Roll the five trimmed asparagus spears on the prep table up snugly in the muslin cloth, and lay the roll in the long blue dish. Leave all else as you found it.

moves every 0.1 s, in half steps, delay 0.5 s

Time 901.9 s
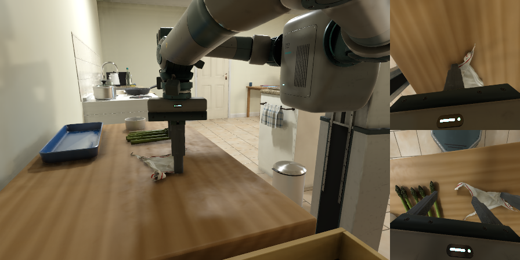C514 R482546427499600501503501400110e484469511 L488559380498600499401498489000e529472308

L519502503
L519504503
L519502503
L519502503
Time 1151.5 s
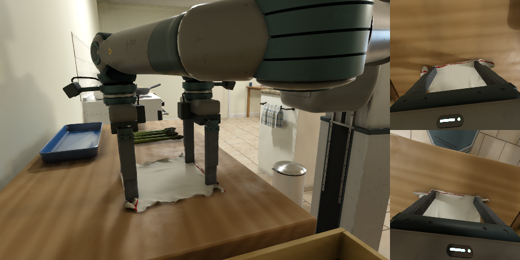C514 R500559379500600500535500406123e492483463 L462559366501600500466500594124e526492311

R506508506
L499506502
R507506507501498498503 L497508501500498500503
L496508502
R507508507 L496506502
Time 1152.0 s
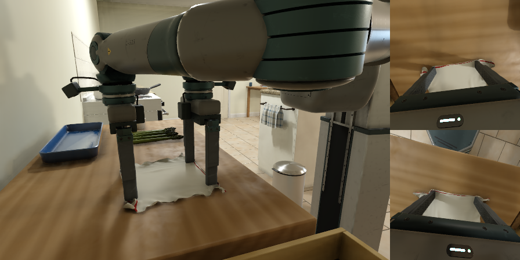C514 R500559379500600500535500406124e492483463 L461559366501600500467500594124e526492311

R506508506500500500500 L494506501
R507508507
L497508501
R506508506
R504508505
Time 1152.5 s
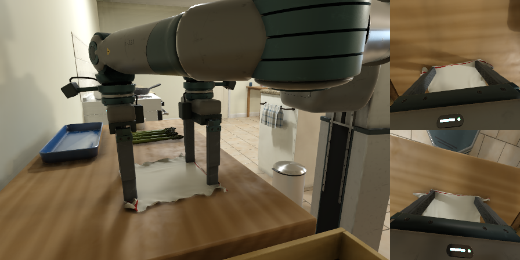C514 R501559380500600500536500407127e492483464 L461559366501600500466500594126e526492312

hold
hold
hold
hold
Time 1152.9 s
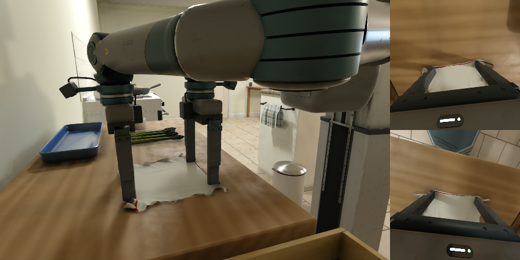C514 R501559380499600500536500407127e492483464 L460559366501600500466500594126e525492312

hold
R502506504 L501506503
R502506504501500498500 L501504503
hold
R501504503501500498497 L502504501497500501497
L503504502
R501506503
hold
R501504503
hold
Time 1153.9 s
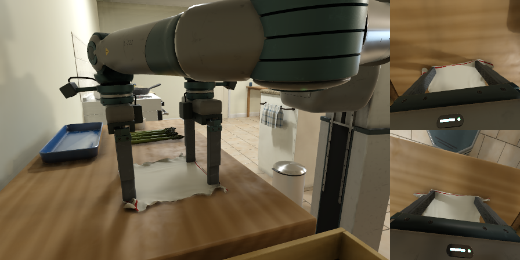C514 R501559380500600500536500407127e492483464 L460559366501600500466500594126e525492312

R498504503 L505504503
hold
hold
R501504503
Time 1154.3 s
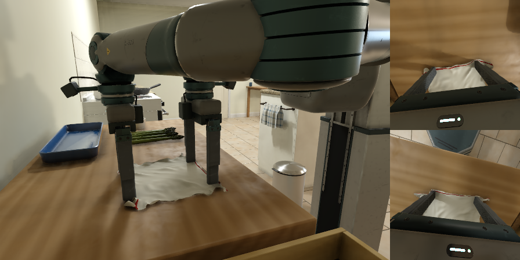C514 R501559380501600500536500407124e492483464 L460559366500600500466500594123e526492312

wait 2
R501502503
R501498503 L504500501
R501494503 L504496501
R502488504 L503490502
R502482504 L502482501
R502476504499502502497 L502474501500498500497
R499478504499514502500 L503476499500490500500
R497484508500526500497 L505484496500478500497
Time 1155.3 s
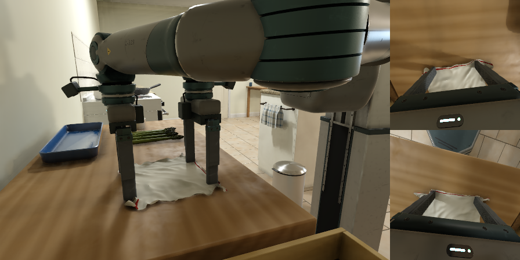C514 R501559380501600500536500407124e492483464 L461559366500600500466500594123e526492312

R494488513500536500500 L509490489500470500500
R489490519500540500496 L514492483500466500496
R488492526500542500500 L517492478500464500500
R484492531500542500497 L519492472500464500497
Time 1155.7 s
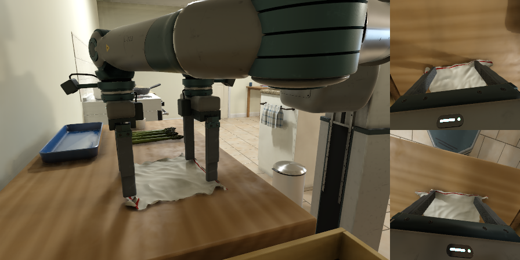C514 R501557380500600500535500406120e492481464 L461557366501600500466501594120e525491312

R481494533500542500500 L521492468500466500500
R479494534500540500497 L522494467498466499497
R479494534500540500500 L523494465498466499500
R479494532500540500496 L524494468500464500496
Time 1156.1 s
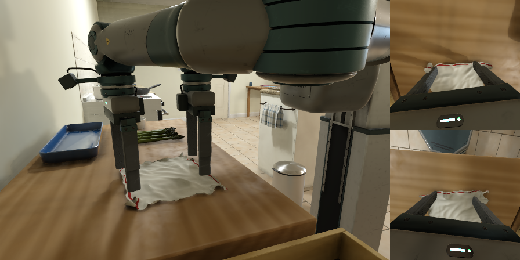C514 R500554382500600500518500402113e491480466 L462555364501600500452500588113e527490310

R477496531500542500500 L526492469500464500500
R479496527500542500497 L525494473500464500497
R481496521502542501500 L524496478498466499500e521496483
R483496515502540501495 L523498484498466499496e516492487
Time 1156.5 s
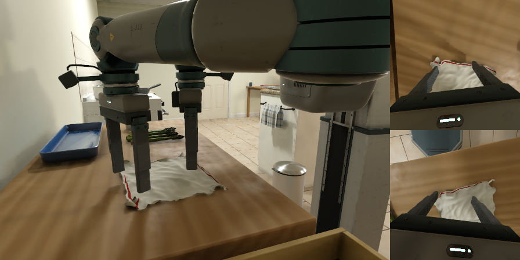C514 R496554387500600500493500400107e489479471 L465554359501600500435500576107e531490306

R484498509500538500500 L522498488499464502500e515496488
R484498506499536502496 L522498493500462500497
R483500503499536502500 L521498497500460500500
R482500502500534500496 L523498498500460500496
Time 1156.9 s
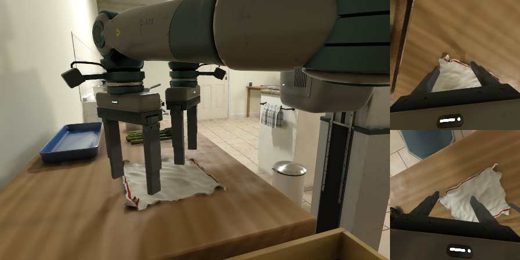C514 R492553392500600500470500405100e488479476 L469553353501600500420500560100e536490302

R480502501500534500500 L524498499500460500500
R478502500500534500495 L526500501500460500496
R477502499499534502500 L528502502498458499500
R477502499499534502496 L529502503498458499496
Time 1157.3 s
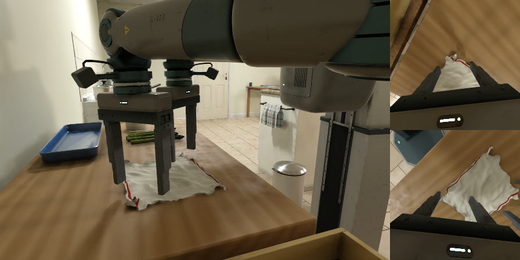C514 R489553393500600500449500414091e487478478 L472553351501600500409501542093e540489299

R475504498499534502500 L531502501498460499500
R474504495500534500495 L532502502500460500497
R474504495500534500500 L533504505500460500500
R474504495500534500496 L532504507500460500496
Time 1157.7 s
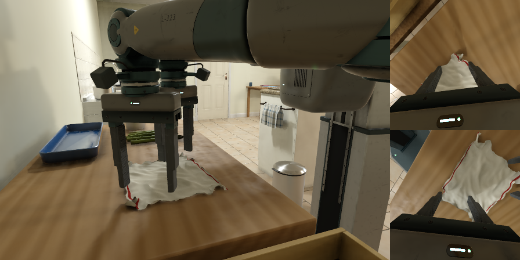C514 R485553393500600501432500427082e487479478 L476553350500600500402500520085e542489297

R473504497499534502500 L532504509500460500500
R473504497499532502500 L531502511500462500500
R482502498499522502500 L522502510500472500500
L513500506
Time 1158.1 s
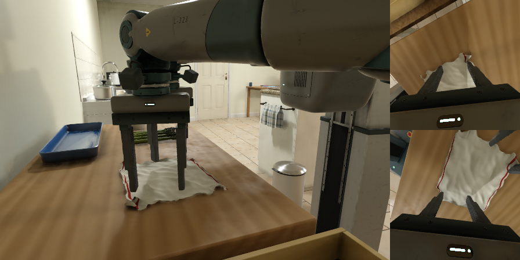C514 R481554392500600500419500442073e487479477 L481554350501600500400501495078e545490296

hold
R501498503500502500500
R501498503
hold
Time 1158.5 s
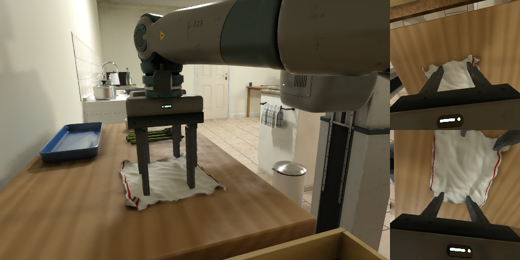C514 R476555391500600500409500459069e488480475 L486555351501600500404500472074e548491294

hold
R502502504500498500505 L502502504
R501506506500496500504 L502504504
R502508508500494500500 L502508504500502500500e496498502
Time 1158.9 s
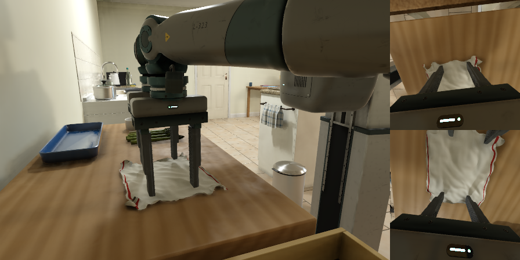C514 R475555391500600500407500464069e488480475 L487555352501600500406501466074e549491294

R502508508499494502500 L501508503
R502508508499494502500 L501508503
R503508507500494500500 L502508504
R503506507500496500505
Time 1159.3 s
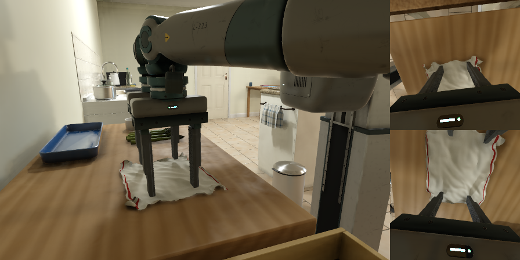C514 R475556391500600500407500464074e488480475 L487556352501600500406501466074e549491294

hold
hold
R503498502500500500497
hold
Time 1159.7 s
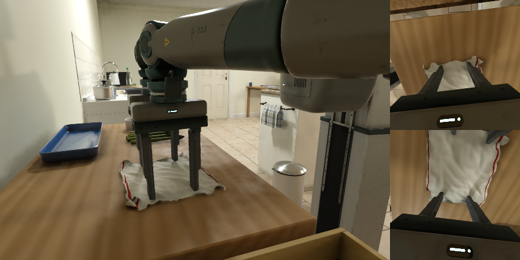C514 R475557392500600500408500460073e488481476 L487557352501600500406501467074e548491294

R502498501
hold
hold
hold
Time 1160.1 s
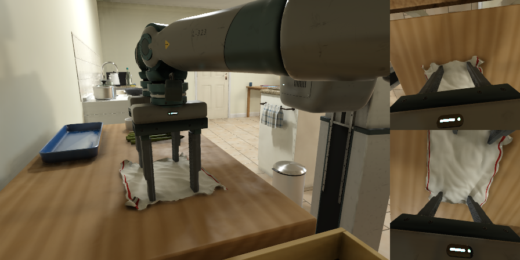C514 R475558392500600500409500459077e488482476 L487558352501600500406501467074e548491294

L502500501
R503502502 L502504501
R503506502 L502506501
R502510504 L503508502
R501510503 L502508504
R501510503 L503510502
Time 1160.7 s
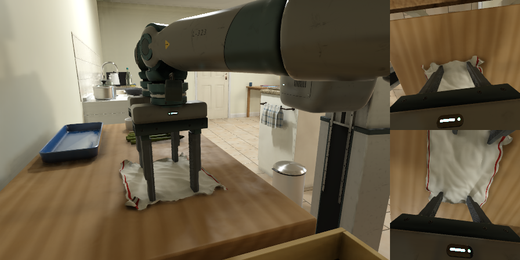C514 R475558392500600500409500459075e488482476 L487558352501600500406501467074e548491294

hold
L502508501
R501508503
hold
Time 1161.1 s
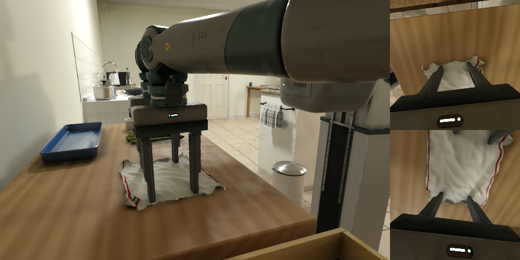C514 R475559392500600500409500459075e488482476 L487559352500600500406500467074e548492294

L502506501
R501506503
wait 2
R501506503500500500503 L502506501498502499504
R501506506 L503506499
R500506507500502500503 L504506498500502500504
hold
R500506507500502500503 L505506496500500500504
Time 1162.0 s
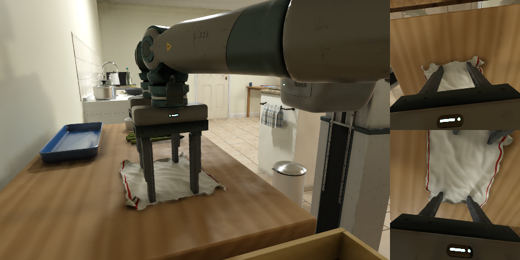C514 R475559392500600500409500459075e488483476 L487559352500600500406500467074e548492294

R499508509 L506506494
R499508509502502501500
hold
hold
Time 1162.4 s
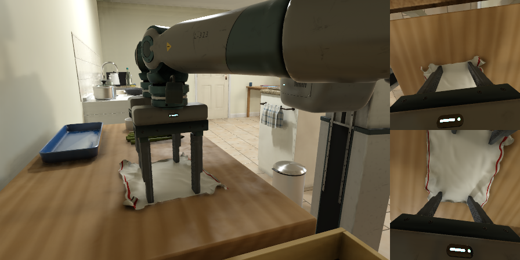C514 R475559392500600500409500460081e488483476 L487559352500600500405500467081e548492294

R499506504
hold
hold
hold
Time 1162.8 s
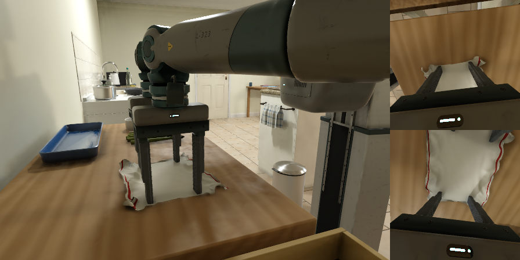C514 R475559393500600500408500460083e487483477 L488559352500600500405500467084e549492293

R499508504
R500508507500500500504 L505508496498500499503
R499506509500502500500 L506508494
R498506511500502500506 L506506492498500499504
R498508511 L506506492
R499508509502502501504 L506508492498500499504
R499508512 L506508492
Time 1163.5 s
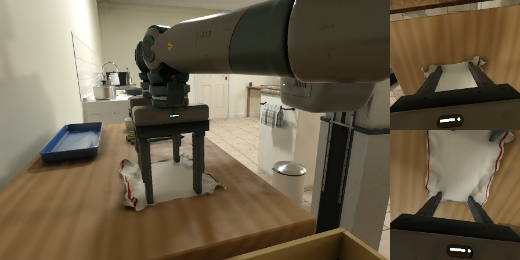C514 R475559393500600500408500461083e487482477 L488559352500600500405500467084e549492293

R501508510502502501500 L506508492
L504506493
hold
hold
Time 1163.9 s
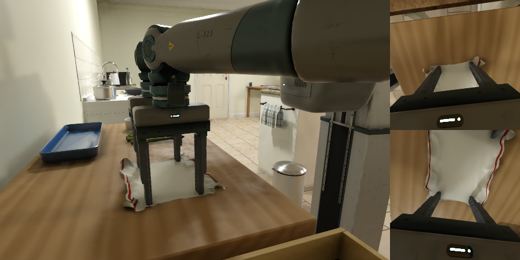C514 R474559394500600500408500461093e487483478 L488559351500600500405500467093e550492293

hold
hold
R500506507502502501504 L504506498498500499504
R499508509 L503506495
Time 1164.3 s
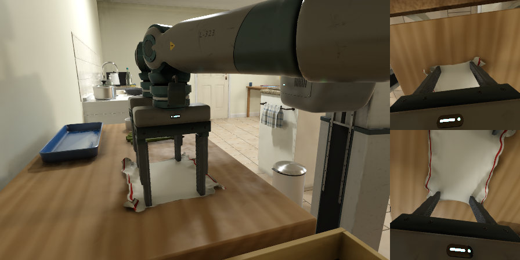C514 R474559394500600500407500462093e487482478 L488559350500600500405500467093e551492293

R499508509500502500504 L503508495498500499504
R498508511 L504508493
R498506511501502498504 L504506493498500499504
R498508511 L504506493
L506508494
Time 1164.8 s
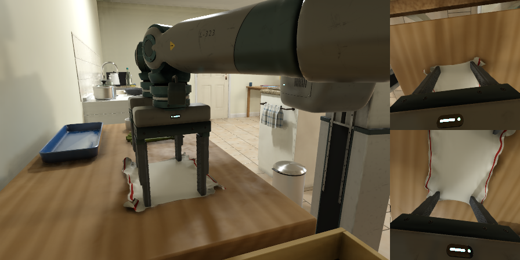C514 R474559394500600500407500463096e487482478 L488559350500600500405500468096e551492293

R499508509
hold
hold
hold
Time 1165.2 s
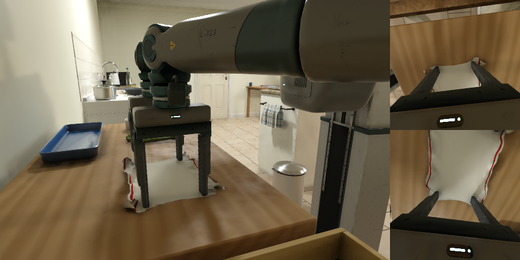C514 R474559395500600500407500463102e487483479 L488559349500600500405500468102e551492292

hold
R500508507503502499504 L504508498498502499505
L505506496
R499508509502502501504 L505508496498502499505
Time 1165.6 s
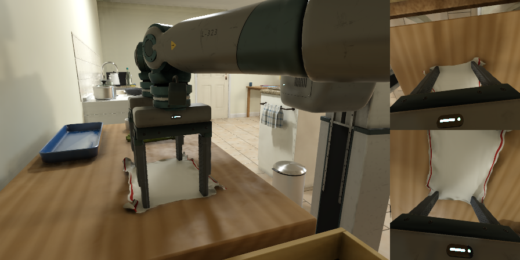C514 R474559395500600499407500463103e487483479 L488559349500600500405500467102e551492292

L504508493
R498508511500502500504 L504506493500500500505
L504508493
L504506493
R497508508 L506508494498500499500
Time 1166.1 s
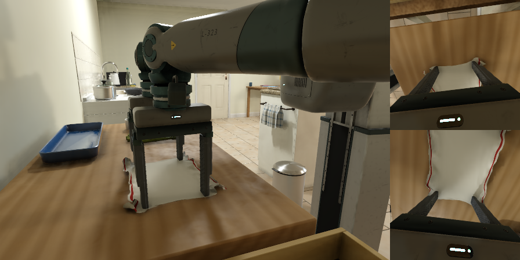C514 R474559396500600500407500463109e487482479 L489559349500600500405500468109e552492292

hold
hold
hold
hold
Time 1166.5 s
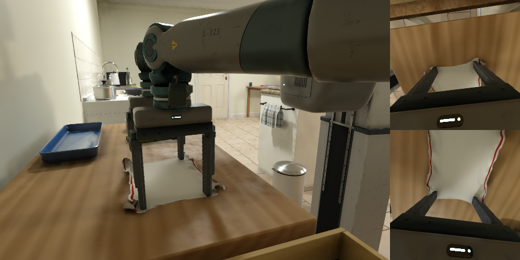C514 R474559396500600499407500464113e486482480 L489559348500600500405500468113e552492292

hold
hold
R498508506502502501504 L504508498498500499504
hold
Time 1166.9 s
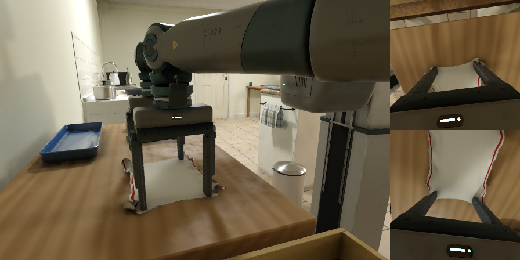C514 R474559396500600499407500464113e486483481 L489559348500600500405500468113e553492292

R500506507502502501505 L505506496498500499508
R499508509
R501508510502500501504 L505508496498500499504
L505508496
R499508509 L505506496
R499508509
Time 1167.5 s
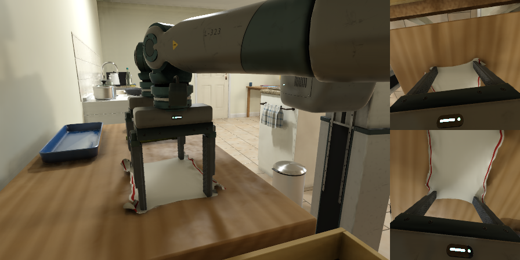C514 R474559397500600499406500465116e486482481 L489559348500600500405500468113e553492292

L505508496
hold
hold
hold
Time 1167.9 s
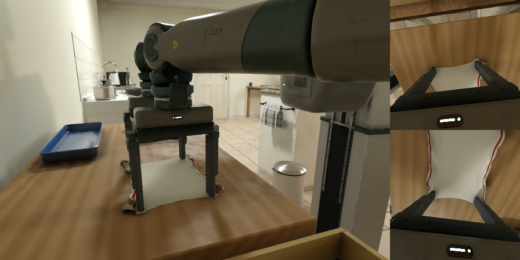C514 R473559397500600500406500465124e486482481 L489559347500600500405500468124e553492291

hold
R498506506 L504506498
R499506504
R499506504502500501497 L503504499498500499497
hold
R501504503
L502504501
R502504501
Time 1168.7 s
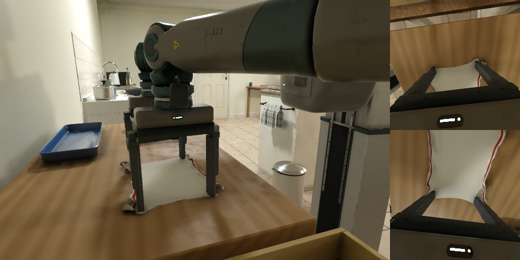C514 R473559397500600500406500465124e486482481 L489559347500600500405500468124e553492291

L502504504
R500506500
hold
R502504501
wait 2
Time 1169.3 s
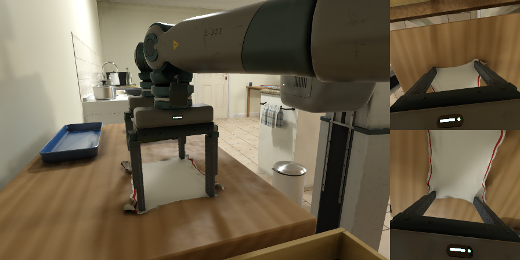C514 R473559397500600500406500465121e486482481 L489559347500600500405500468120e553492291

R502502501 L502502501
R502500501 L502498501
R502494501 L502494501
R502488501 L502488501
R502480501 L502480501
R502474504500498500500 L503476502500500500497
R502478504500488500500 L501480503500506500500
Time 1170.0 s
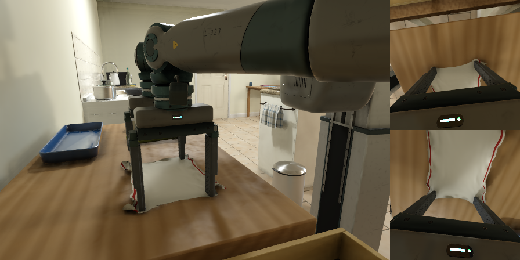C514 R473559397500600500406500465121e486482481 L489559347500600500405500469120e553492292

R503484502498474499503 L499486502500510500497
R506490502498466499503 L494490501500514500500
R508492503500462500495 L492490502500516500497
R511494502500460500500 L491492503500516500500
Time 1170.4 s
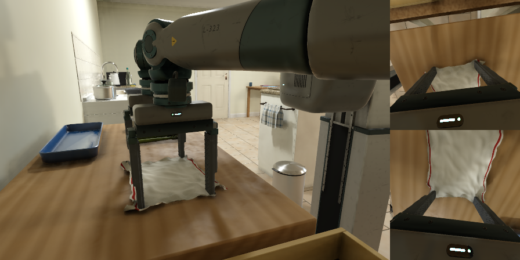C514 R473557397500600501406500465121e486481481 L489557347501600500405500469120e553491292

R511494502500460500500 L489492502500516500496
R512494503500460500500 L487494501500516500500
R512494503500460500500 L484494502500516500497
R512494503500460500500 L483494503500516500500
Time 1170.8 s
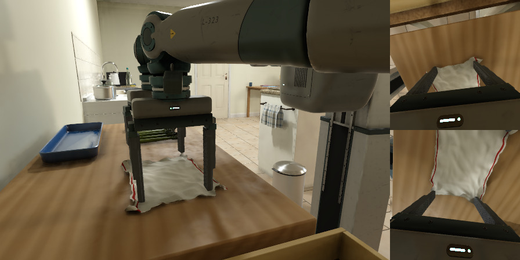C514 R474555397500600500412500452122e486480481 L489555347501600500403501474112e552490292

R514494504500460500503 L483494503500516500497
R514496504498460499500 L483494503499516502500
R513496506498460499497 L483496503499516502497
R514496504500460500500 L483496503500516500500
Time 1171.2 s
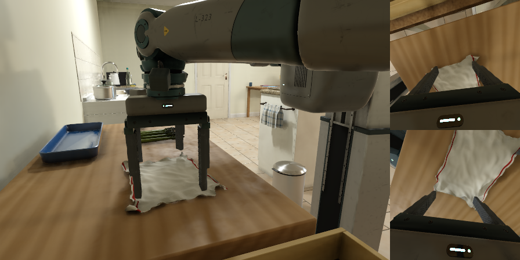C514 R475554397500600500426500433119e486479481 L486554347501600500401501483105e551490292

R514496504500460500500 L485496504500516500497
R512496503500460500500 L488496504500516500500
R512498503500460500500 L489498505500516500496
R511498502500460500500 L491498506500516500500
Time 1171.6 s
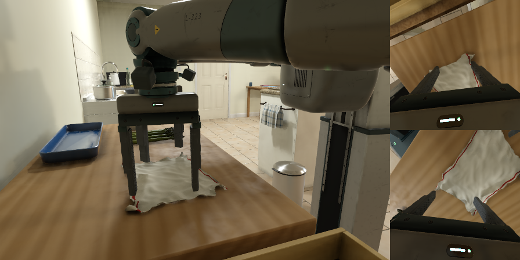C514 R477553398500600500444500417122e486479482 L483553347501600500400501493099e549490294

R511498502500460500496 L494498506500516500500
R509498501500460500500 L497498508499516502500
R509498501500458500500 L499498509501518503503
R508500498500458500500 L499498512502520501500
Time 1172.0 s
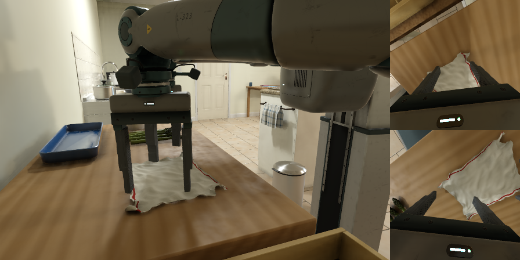C514 R479553398500600500465500406117e486479483 L480553348501600500400501502092e546490295

R508500498500456500497 L499500512500520500500
R508500496500456500500 L499500512500520500500
R507498493500456500500 L498498513500520500500
R508500491500458500500 L500498514500520500500
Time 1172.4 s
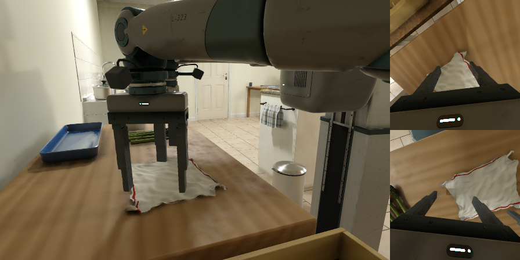C514 R480553398500600500489500401113e486479483 L479553348501600500401501512093e545490296

R509500489500458500497 L499500516500520500504
R511502488500458500500 L499500516500520500500
R510502485500458500500 L499502516500520500500e487494508
R510502485500458500500 L497502515500520500500e487494508
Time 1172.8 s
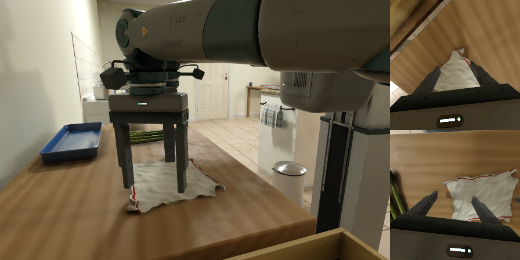C514 R481553397500600500515500401110e486480482 L479554350501600500403501524095e544490296

R510502485500456500497 L497500515499520502500e486498510
R510502485498456499500 L498500518500520500500
R511502481498456499500 L497500519500520500503
R511502481499458502500 L497502519500520500500
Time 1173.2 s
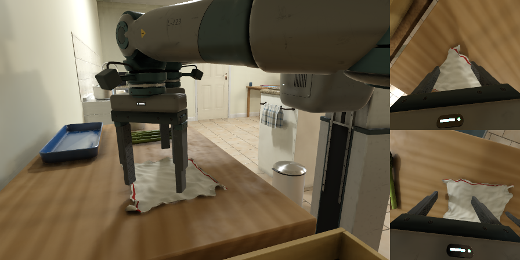C514 R483554395501600500539500408107e486480480 L478554352501600500406501535099e543491297

R509502479499458502496 L499504519500520500503
R508504481499458502500 L499504519500520500500
R508506481500460500500 L501504520500518500500
R506504487500470500500 L499502516499512502500
